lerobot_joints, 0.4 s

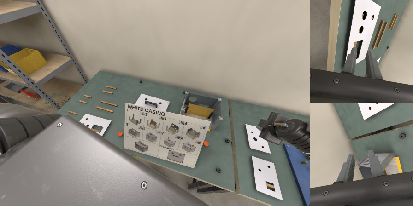R joints 103 39 -121 121 -55 -43 75, 582 -260 255, 67 0 -74, -74 0 -67, 29. L joints -45 77 -66 108 80 -12 -23, 154 574 75, 78 19 -59, 58 14 81, 20. Torso joints 893. Base. Camera 116 37 732, 54 31 -78, 49 -87 0
{"right_j1.pos": 103.3, "right_j2.pos": 38.7, "right_j3.pos": -121.0, "right_j4.pos": 121.1, "right_j5.pos": -55.4, "right_j6.pos": -43.2, "right_j7.pos": 74.6, "right_grip.pos": 27, "left_j1.pos": -45.5, "left_j2.pos": 77.4, "left_j3.pos": -66.4, "left_j4.pos": 108.2, "left_j5.pos": 80.3, "left_j6.pos": -12.3, "left_j7.pos": -22.6, "left_grip.pos": 18, "t1.pos": 892.6, "forward.pos": 0.0, "left.pos": 0.0, "turn_left.pos": 0.0}

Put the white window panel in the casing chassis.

{"right_j1.pos": 103.4, "right_j2.pos": 38.7, "right_j3.pos": -121.0, "right_j4.pos": 121.1, "right_j5.pos": -55.4, "right_j6.pos": -43.2, "right_j7.pos": 74.6, "right_grip.pos": 27, "left_j1.pos": -40.8, "left_j2.pos": 72.8, "left_j3.pos": -64.5, "left_j4.pos": 100.4, "left_j5.pos": 73.6, "left_j6.pos": -11.8, "left_j7.pos": -19.8, "left_grip.pos": 18, "t1.pos": 892.6, "forward.pos": 0.1, "left.pos": 0.0, "turn_left.pos": 0.0}
